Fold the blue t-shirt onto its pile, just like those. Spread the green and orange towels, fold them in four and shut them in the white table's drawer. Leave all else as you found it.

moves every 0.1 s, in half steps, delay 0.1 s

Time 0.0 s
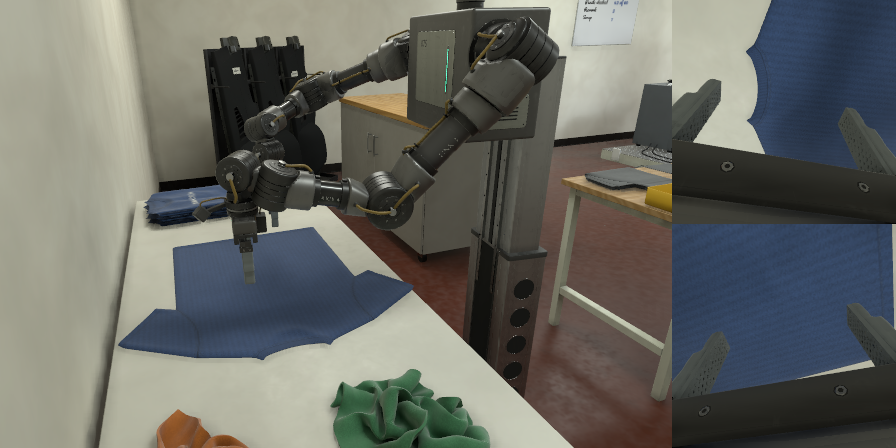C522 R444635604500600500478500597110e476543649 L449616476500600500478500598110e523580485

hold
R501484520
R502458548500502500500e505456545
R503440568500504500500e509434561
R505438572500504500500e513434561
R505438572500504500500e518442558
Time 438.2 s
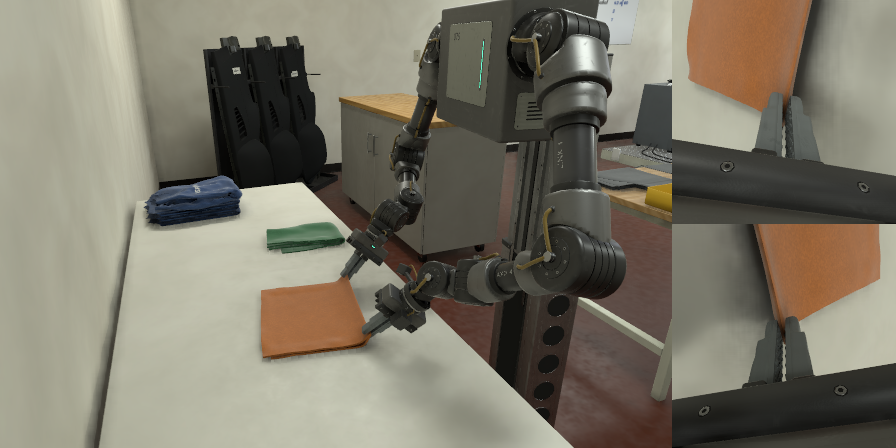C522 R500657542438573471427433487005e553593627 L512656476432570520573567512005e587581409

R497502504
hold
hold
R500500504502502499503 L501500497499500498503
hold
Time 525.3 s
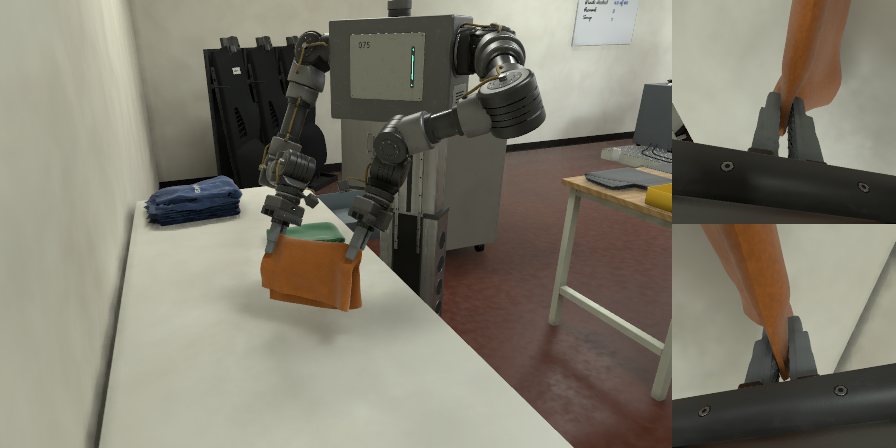C522 R457620506471585456457447426009e451596601 L504614483459584464543553573009e578530469

hold
hold
hold
hold
B495500493
B486500479
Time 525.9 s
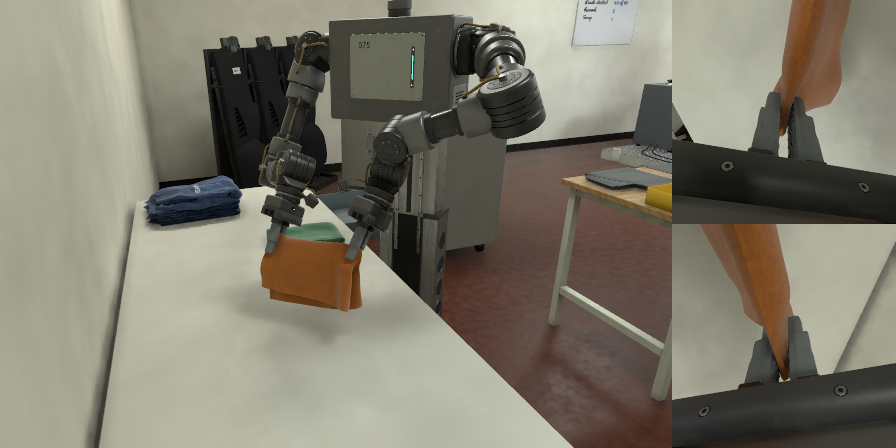C522 R457620506471585456457447426009e451596601 L504614483459584464543553573009e578530469

R498498505 L498498505 B476501466
L499494512498498501500 B467501459
R501496511 L501494511 B460501452
R504496507 B455501444
L504498500500502500500 B454501439
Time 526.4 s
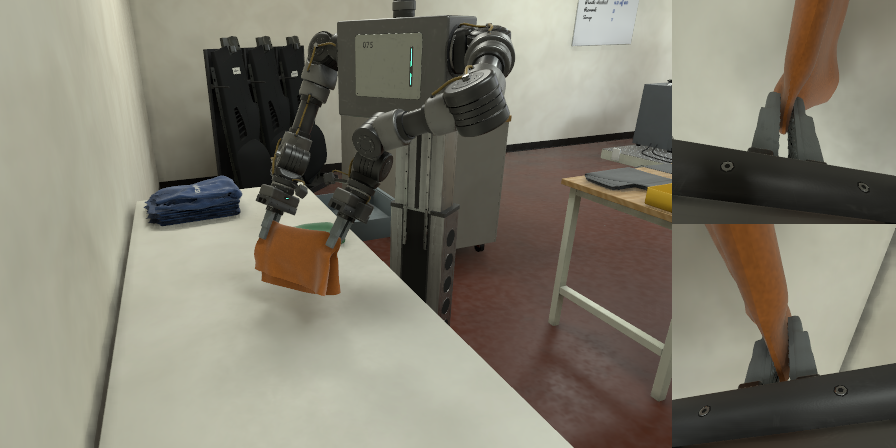C522 R449621534464585462446448434009e459596629 L492614503454584471553553566009e563531478

L501500497 B455501438
R499500498500502500500 B460501442
B466500451
B474500463
R500500496500502500500 L502502495 B484499477
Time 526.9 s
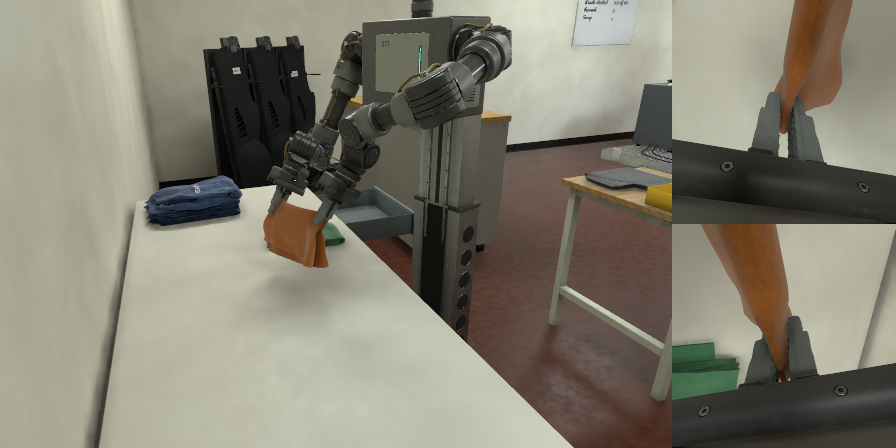C522 R449620577456585471433447448009e480596667 L484614537448584482567553552009e547531496

R501502493 B493499492
R497502490 L500504491 B495499502
B490499510
B482499520
B474498530
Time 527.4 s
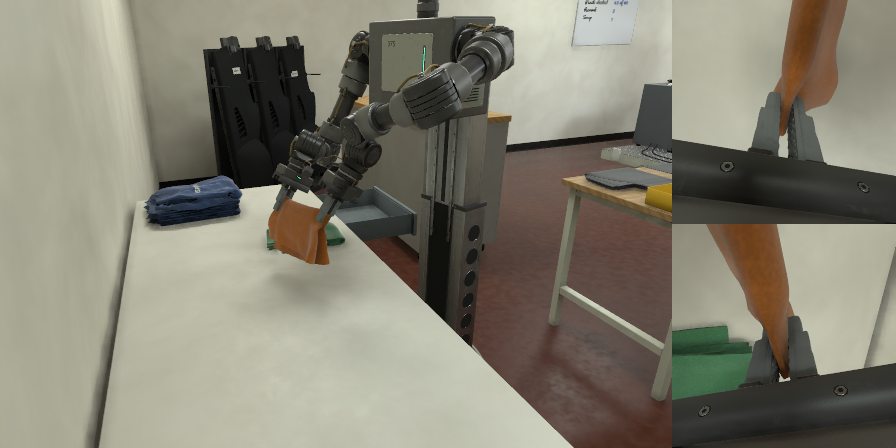C522 R452621582455585473431448450009e485596672 L486615541448584484569552550009e549531500

R512494505 B467498539
L509496500 B459497545
B453497552
R500498500 B448496557
B443496563
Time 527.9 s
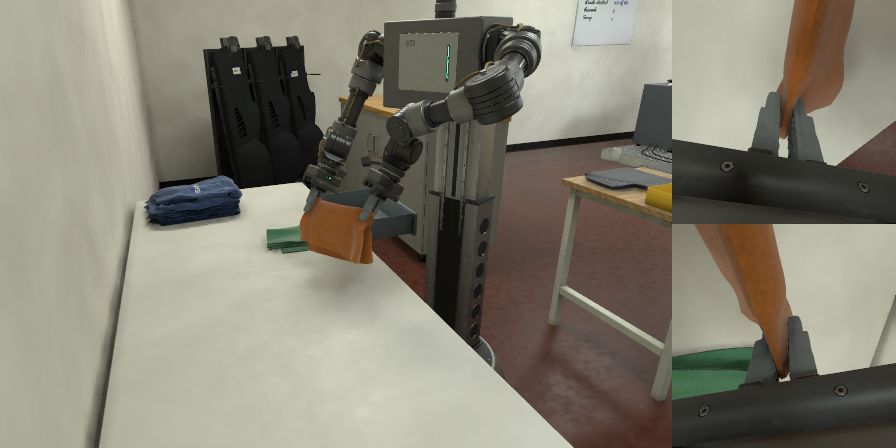C522 R478620576460585466440447440009e496596670 L518614541451584476560553560009e586531510

R504496503498498501500 L505496504498498501500 B439496566
B435495571
L502498504500498500500 B431495576
R501498502501498502500 B430494578
B429494579
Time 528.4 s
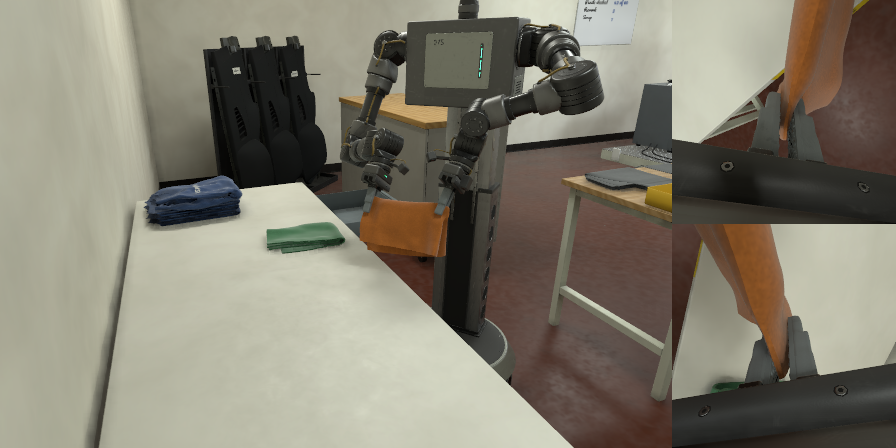C522 R523620575471585456458447427009e516596671 L571614553459584463542553574009e645531540

B428494580
B428494577
R497498504500498500500 B430494577
B432495575
B436495570
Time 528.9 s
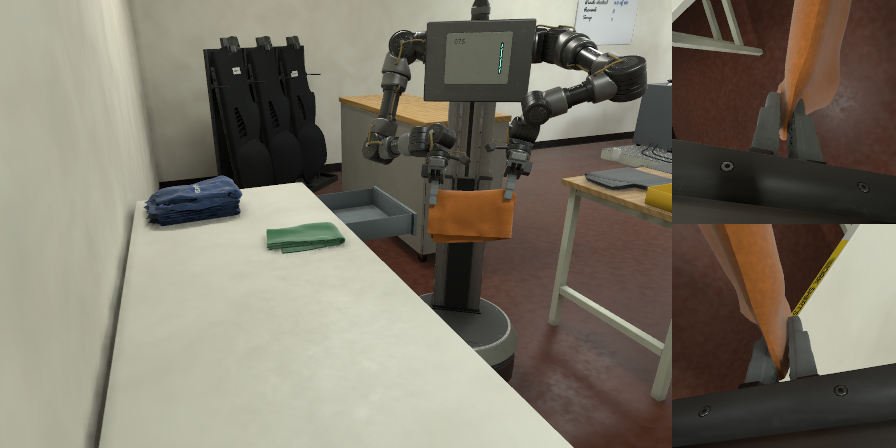C522 R573620590485585449483447417009e537596678 L626614583472584453518553583009e699530593

B439495568
B444496562
R497502499 L497500499501498502500 B449496555
B454497550
B461498541
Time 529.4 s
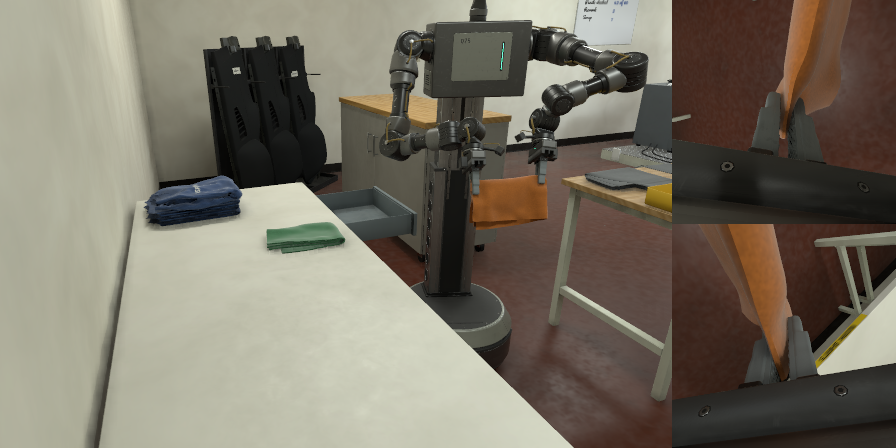C522 R610620613499585447504447415009e552596689 L662614619485584447496553585009e731531648

R496502497 L497502495 B467498533
L497502495 B474498526
B482499516
R496502497 L498500496 B490499507
R495502496 L497502495
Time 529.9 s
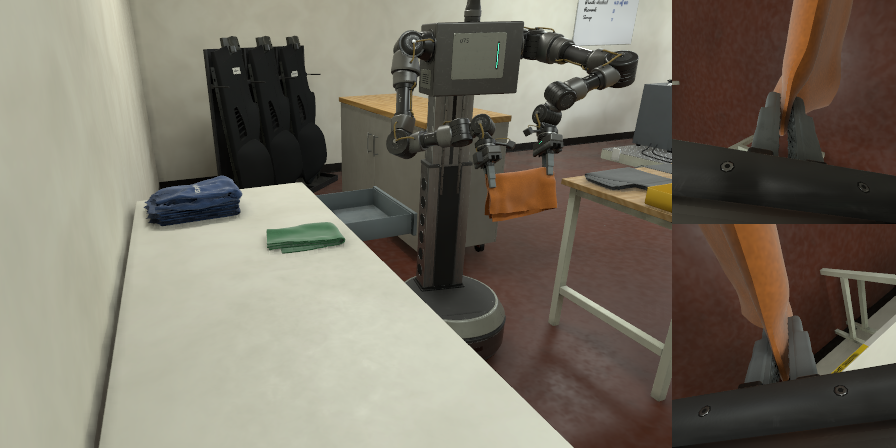C522 R625620628506585447515447417009e559596696 L676614641492583446485553583009e741531678

B500499496
B500499491
B500499484
B500499476
R497498504500500500500 L496498502 B500499468
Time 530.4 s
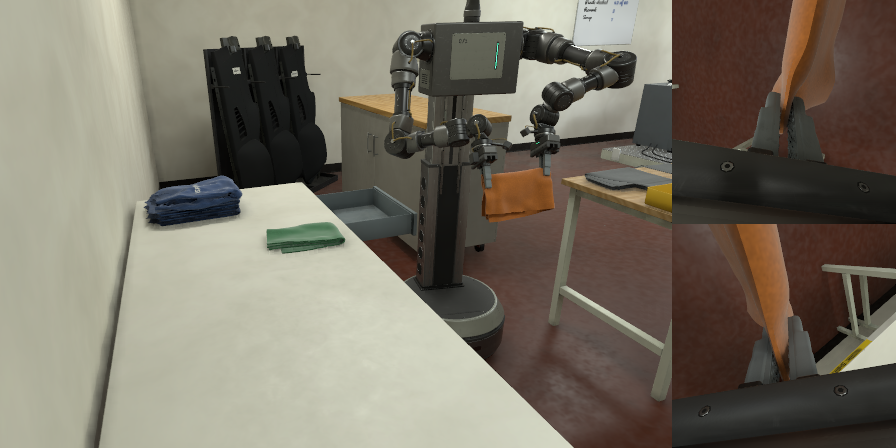C522 R621620628504585447513447416009e556596699 L673614640490584446487553584009e738531676

R496500500 L497500499500500500500 B500499461
L496500497 B500499455
B499499449
B499499443
R499498503 L499498503499502498500 B499499437
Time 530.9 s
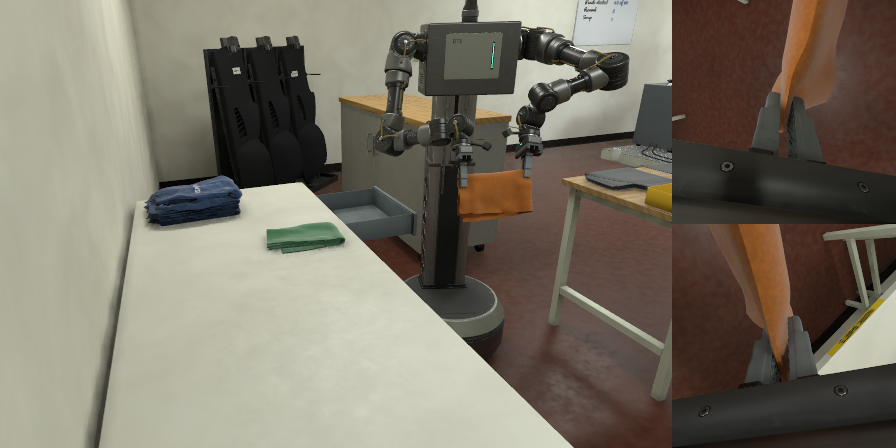C522 R599620631496585448500448415009e547596711 L652614634482584448500553585009e723531660

R496498502499502498500 B499499432
B499499429
B499499425
R500500500500502500500 B498499423
B498499420
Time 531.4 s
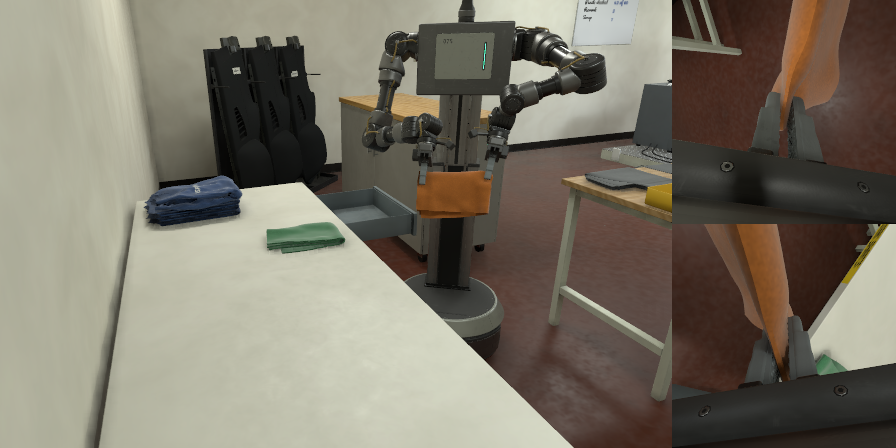C522 R566620643483585450478447418009e536596734 L618614633470584454522553582009e693531639

B498499417
B498499416
B498499415
B498499415
L501498502500502500500 B498499416
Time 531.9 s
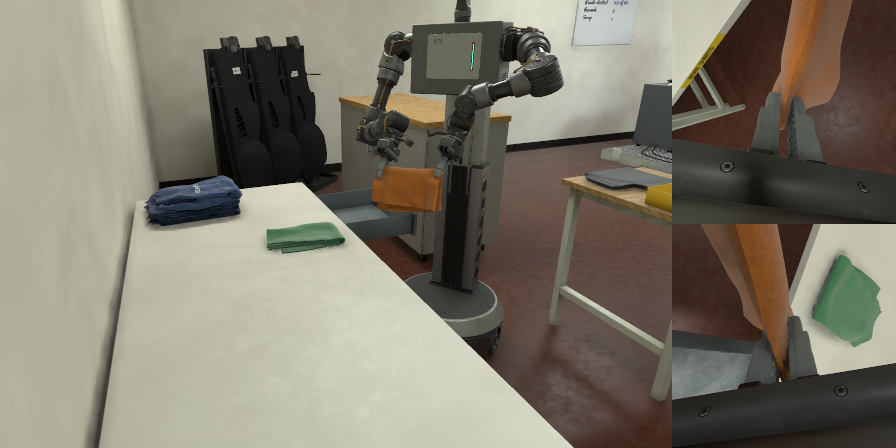C522 R535620665469585457456447427009e530596764 L582614641458584464544553573009e651531625

L501498502 B498498417
Le497494499 B498498419
B498498421
B498498425
B498498428
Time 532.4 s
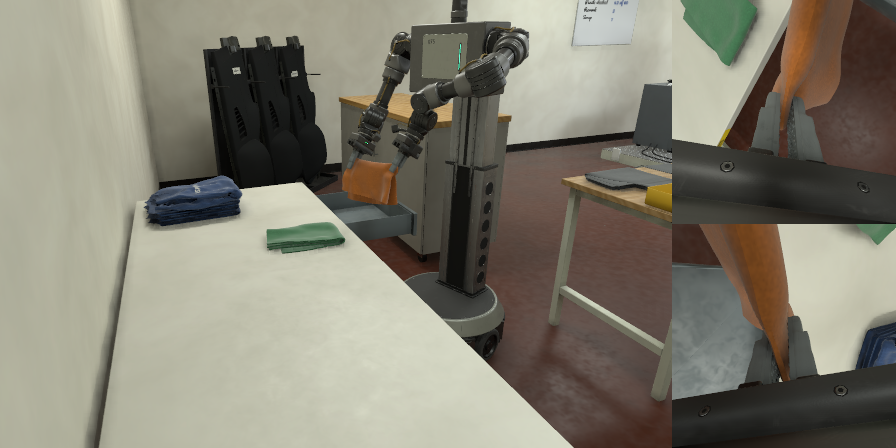C522 R509620699458585468436447444009e535596793 L546614661449584479564553555009e607530625

B498498432
B497498437
L502500499 B497498442
B498498447
B498498454
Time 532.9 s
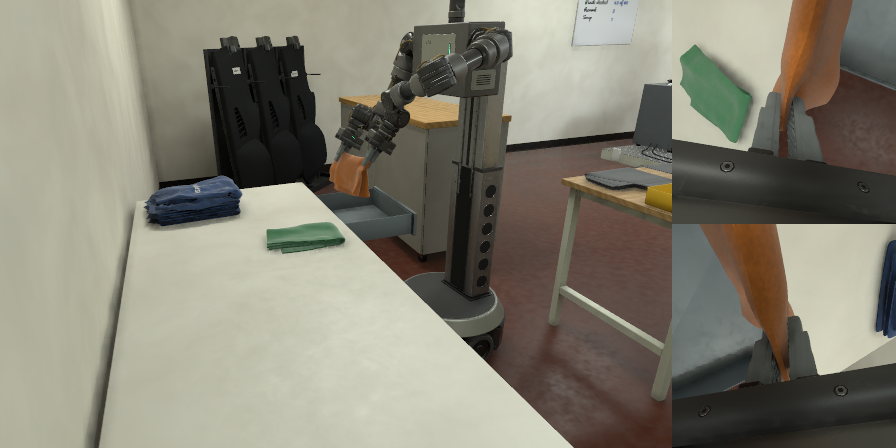C522 R495620735451585481423447464009e545596816 L520614688445584494577553536009e573530635

B498498461
R501500497 B499498466
L504498498 B499498473
B499498481
B499498488
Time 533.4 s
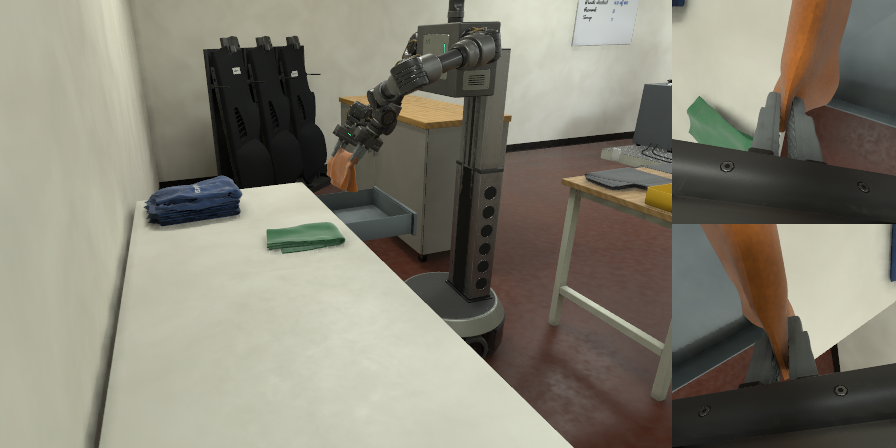C522 R492620754448585489419447476009e553596827 L511614704445584502581553524009e555530644

R501498497 L501500497 B499498494
L501500497
hold
hold
hold
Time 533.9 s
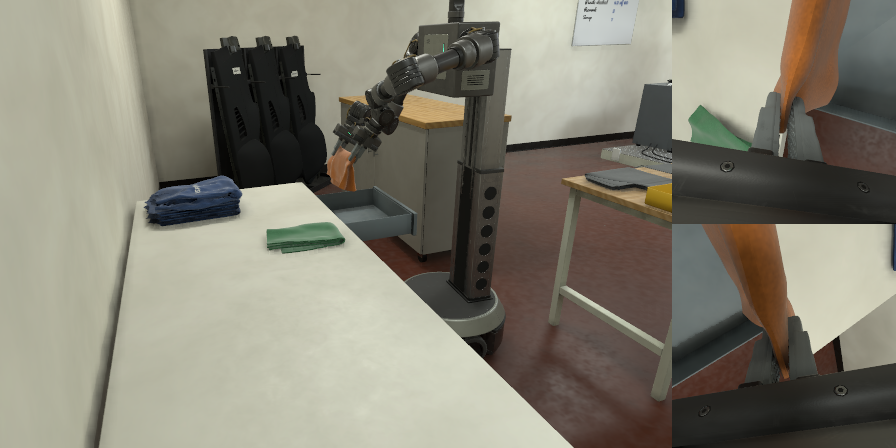C522 R492620757448585490418447478009e554596829 L510614707445584504582553522009e552530645

B500500500
hold
hold
hold
hold
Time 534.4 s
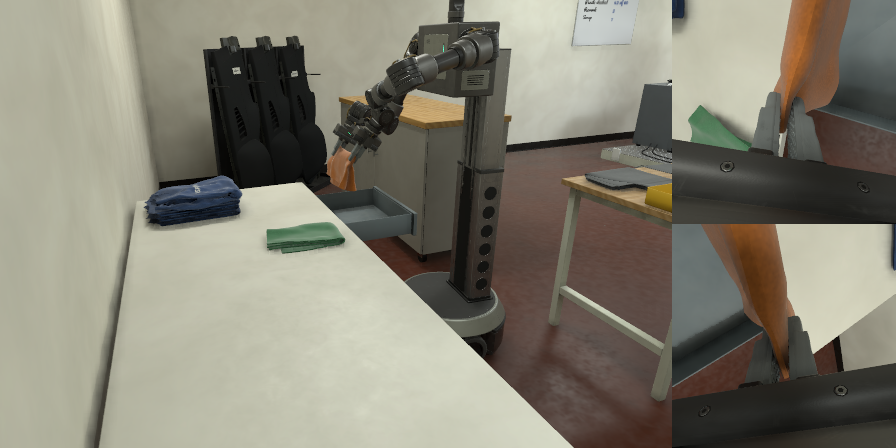C522 R492620757448585490418447478009e554596829 L510614707445584504582553522009e552530645

hold
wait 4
R500502500 L500502500
R500510500e500512500 L500510500e500512500
R500524500e500526500 L500524500e500526500
R500540500e500538500 L500540500e500538500
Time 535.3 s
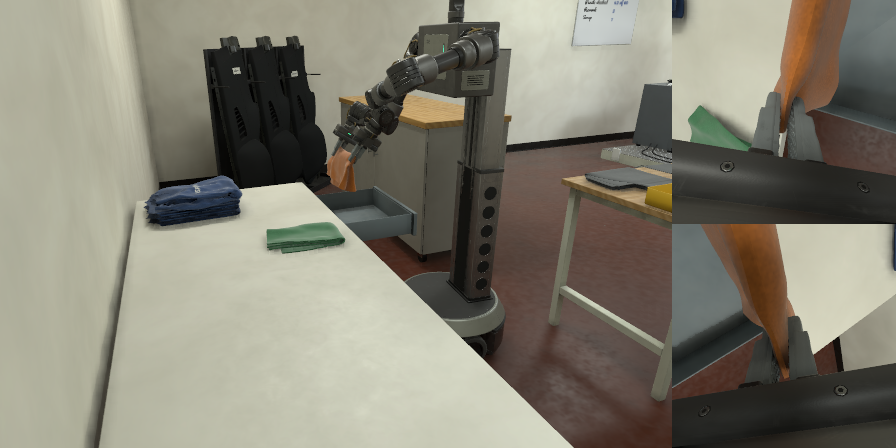C522 R492621757448585490418447478009e554597829 L509615707445584503582553522009e553531645

R500550500e499542503 L500550500e502548499
R500554500e500544504 L500554500e502552499
R500546500e501544502 L500548500e502546499
R500540500e500542500 L502542499e500542500
R501540502e500542500 L502540499e500542500
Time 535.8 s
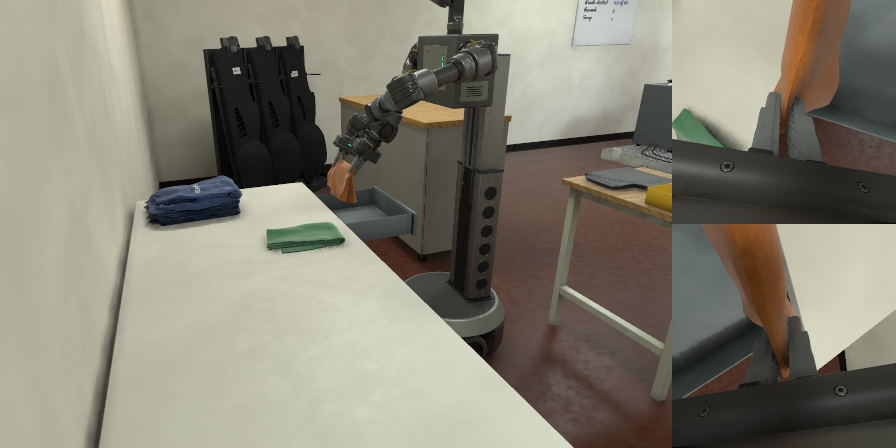C522 R492634757448585490418447478009e554607830 L509627707445584503582553522009e553543645

R501542502e500544500 L502540499e500542500
R500544500e500544500 L500544500e500542500
R500544500e500544500 L500544500e500544500
R500542500e500544500 L501542502e500542500
R500536500e503544496 L501536502e498538501
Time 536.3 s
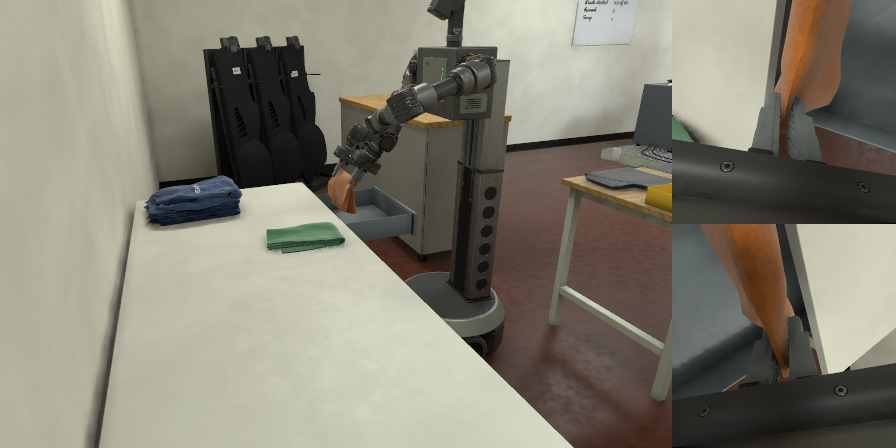C522 R492645757448585490418447478009e554619830 L509639707445584503582553522009e553555645

R502524499e502538495 L500524500e496526502
hold
hold
hold
L503500501
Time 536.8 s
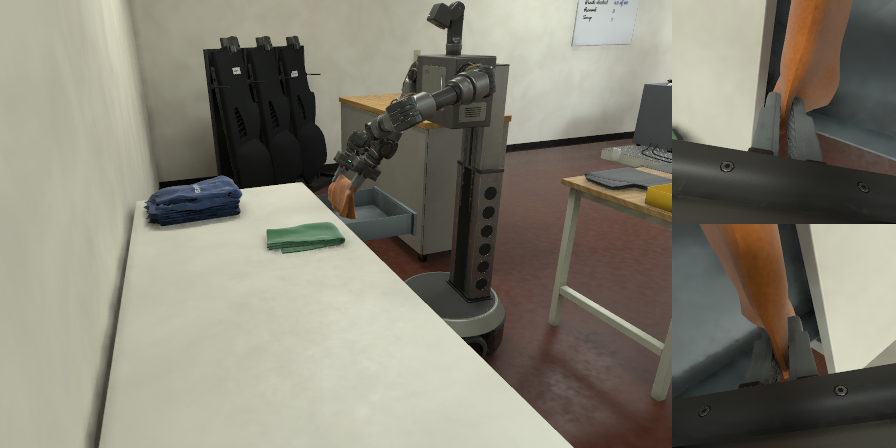C522 R492650757448585490418447478009e554626829 L509644707445584504582553522009e552560645

hold
hold
hold
hold
hold
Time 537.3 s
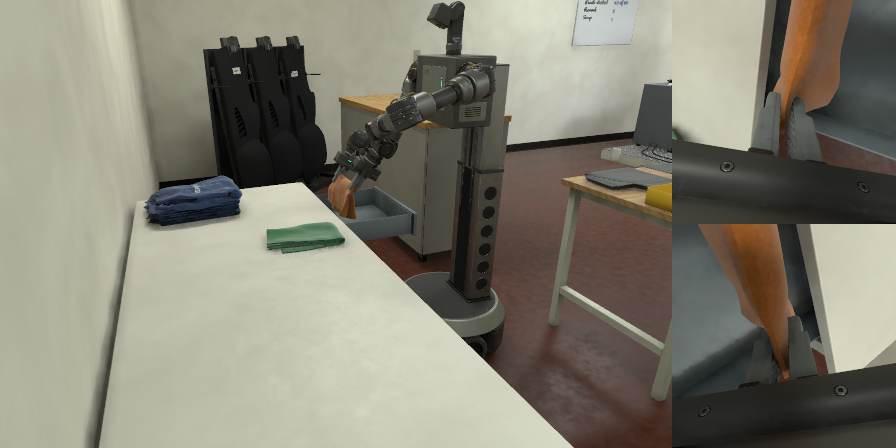C522 R492650757448585490418447478009e554626829 L510644707445584504582553522009e553560645

hold
hold
R486514503497496504500 L496514505497496504500
R471528506497492508500 L492530511497492508500
R466534508496490509500 L490540516496490509500
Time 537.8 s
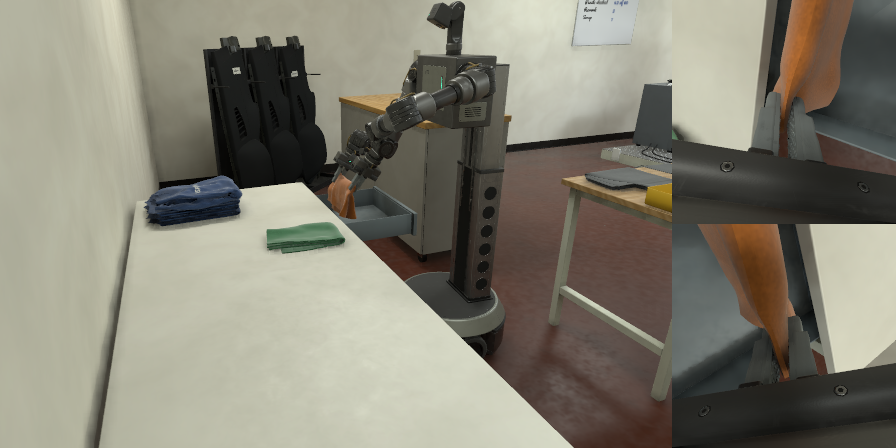C522 R491651757447584489419446477009e554626830 L509645707444583502581554523009e552561646

R464534509496492509500 L488538515496492509500
R470532502496494506500 L482532505497494508500
R471524497498498505500 L477524494
R475522490498500505500 L474522489500500504500e502502499
R470522490498500505500 L474522489
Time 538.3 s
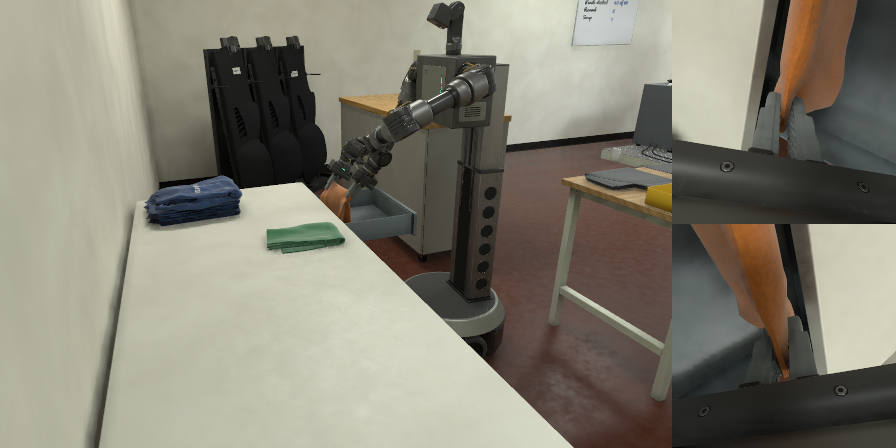C522 R483660758443581484424441473009e550623835 L505654709439580497576559527009e551569652

R471524492497500504500 L473522491498502505500
R477522494497500504500 L478522493
R498522501 L497524499
R519524506500500500500 L517524507500500500500
R531524511 L530524510
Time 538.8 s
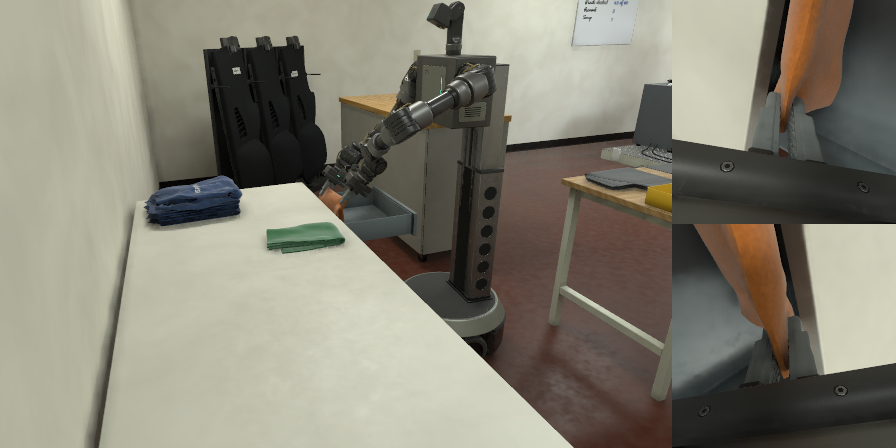C522 R477666756441579483425439474009e546621834 L500660707438578497575561526009e552571652

R531524511 L532524510500500500500e504518507
R529524512500500500500 L530526510500500500500e502516508
R530526514 L530526510e505518509
R531528511502500499500 L530526510501500497500e506520508
R531528511 L531524511e506520508
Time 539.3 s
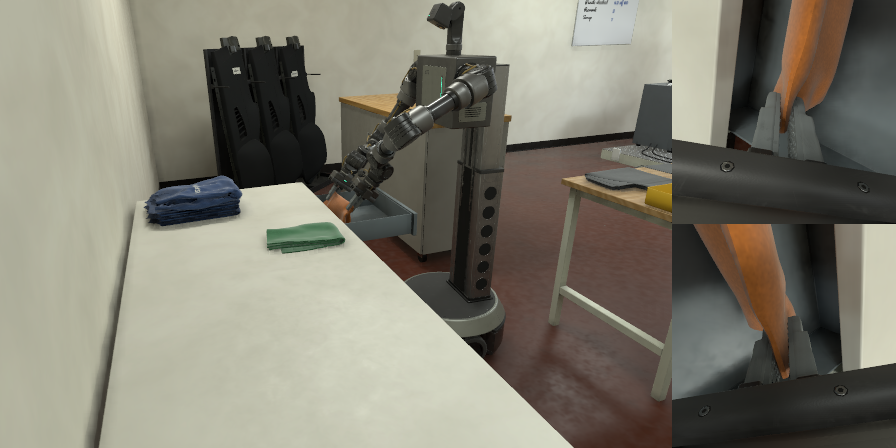C522 R485673759442580483425440473009e548622839 L507667710438579497575560526009e553576654

R531528511499500498500 L531524511e505520509
R530526510499500498500 L530524510500500500500e505518509
R524524508 L524524508e505516509
R519520506 L522524507e503514510
R519520506500500500500 L519522506500500500500e502512508
